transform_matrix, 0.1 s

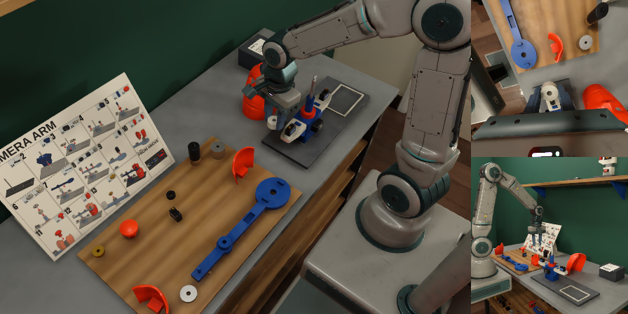R 425 -12 198, 0 0 -100, 98 -19 0, 33. Base. Camera 50 613 946, 39 -49 -78, -78 -63 0
matrix: 0.187 0.982 0.003 0.425 0.982 -0.187 0.002 -0.012 0.003 0.002 -1.000 0.198; gripper: 0.033
base: 0.000 0.000 0.000

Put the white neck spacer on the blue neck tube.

matrix: 0.213 0.977 0.003 0.421 0.977 -0.213 0.002 -0.057 0.003 0.002 -1.000 0.231; gripper: 0.000
